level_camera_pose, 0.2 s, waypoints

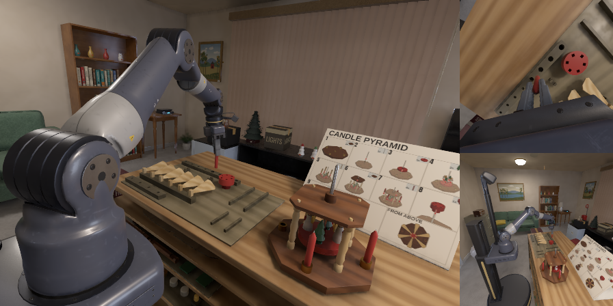R -33 287 924, 13 99 5, 36 0 -93, 14. Base. Camera 1287, 2 30 95, 100 -7 0
R492572481513599505536500407014 B500500500

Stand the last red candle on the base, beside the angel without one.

R498568472514599504527500404009
